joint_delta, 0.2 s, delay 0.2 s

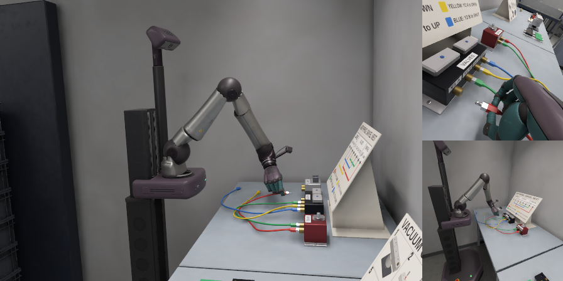R joints 4 44 37 111 102 -71 -6, 505 57 48, 32 -2 -95, 6 -100 4, 3, tips 18 34 106, 18 57 107, 7 45 62, -10 43 55, -22 42 50. Torso joints 689. Base. Camera 602 -1560 510, -24 96 -13, 97 23 -5

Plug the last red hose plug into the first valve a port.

R493556470434497488508497t501509494i501492496m500500501r500500500l501500501 B500500500
